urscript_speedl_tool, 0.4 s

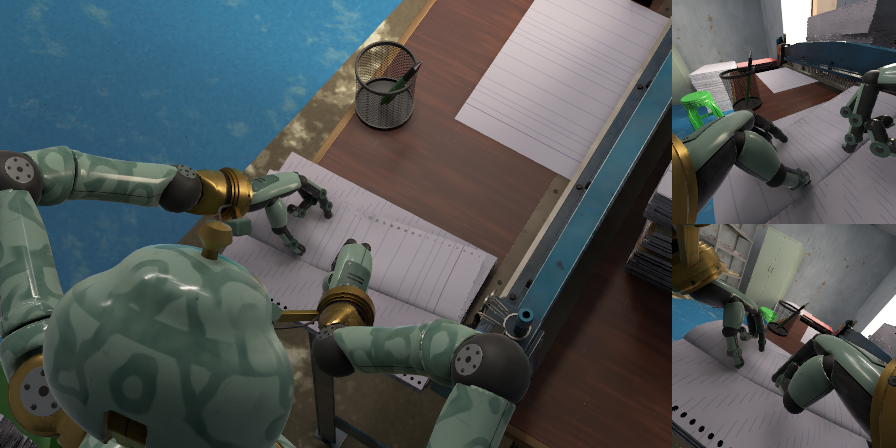R -10 1257 527, -19 91 37, 45 -25 86, 0, tips 18 37 67, 15 38 104, 5 36 62. L -42 1276 589, 50 78 -36, -59 0 -81, 32, tips 15 -8 105, 14 -68 105, 5 -37 61. Camera 1309, -1 91 42, 100 1 0

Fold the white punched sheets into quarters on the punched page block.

speedl(in_tool([-0.016, -0.033, -0.084, 0.00, 0.00, 0.00]), a=5) # right
rq_move(255) # right
set_thumb([0.000, 0.000, 0.000]) # right
set_index([0.000, 0.000, 0.000]) # right
set_middle([0.000, 0.000, 0.000]) # right
speedl(in_tool([0.002, 0.000, 0.001, 0.00, 0.00, 0.00]), a=5) # left
rq_move(155) # left
set_thumb([0.000, 0.000, 0.000]) # left
set_index([0.000, 0.000, 0.000]) # left
set_middle([0.000, 0.000, 0.000]) # left
